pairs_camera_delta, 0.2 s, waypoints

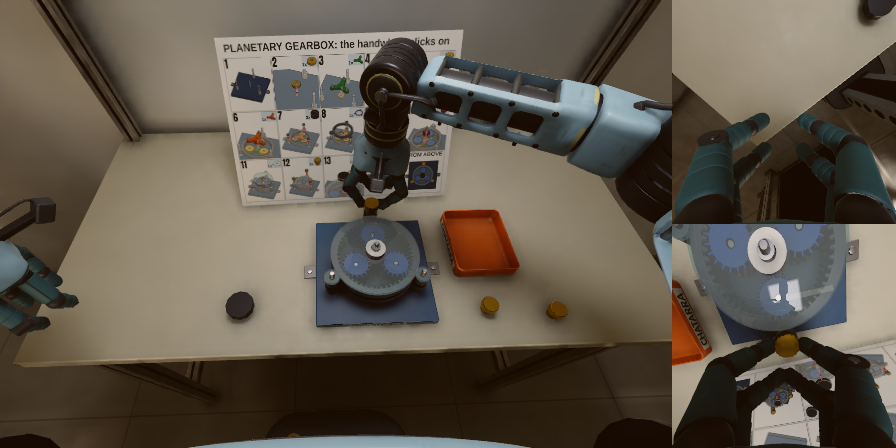R 68 -51 573, -1 56 83, -99 -14 9, 19, tips 17 -14 130, 19 21 131, -19 6 128, -19 -4 128. L -375 98 422, 0 56 83, 77 52 -36, 28, tips 19 22 131, 19 -23 131, -19 -22 131, -19 21 131. Base. Head -1 56. Camera 538, 0 -56 -83

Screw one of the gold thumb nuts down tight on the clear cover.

R: position x=+2 y=+0 z=+0 rotation rx=-0.1 ry=+3.7 rz=+5.3 grip=-16 thumb thumb_x=+1 thumb_y=+27 thumb_z=-14 index index_x=-1 index_y=-43 index_z=-29 middle middle_x=+0 middle_y=-33 middle_z=-26 ring ring_x=+0 ring_y=+32 ring_z=-28 | L: position x=+0 y=+0 z=+0 grip=+1 thumb thumb_x=+0 thumb_y=+1 thumb_z=+0 index index_x=+0 index_y=+0 index_z=+0 middle middle_x=+0 middle_y=+0 middle_z=+0 ring ring_x=+0 ring_y=+0 ring_z=+0 | base forward=+0 left=+0 turn_left=+0.0
